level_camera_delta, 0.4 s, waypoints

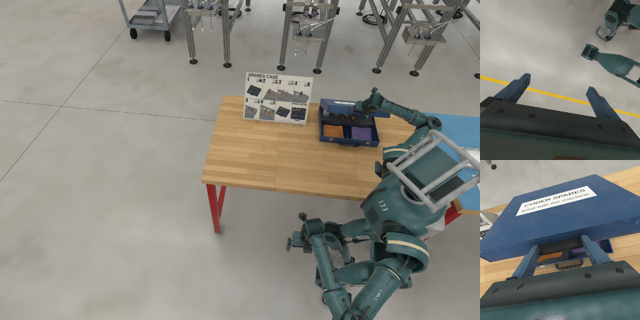R 678 1035 1167, 8 81 57, 99 0 -14, 80. L 258 1104 403, 0 100 0, 100 0 -7, 110. Base. Camera 1272, 0 79 62, 100 0 0

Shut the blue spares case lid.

R497539475494500501497 L500501500 B500500500
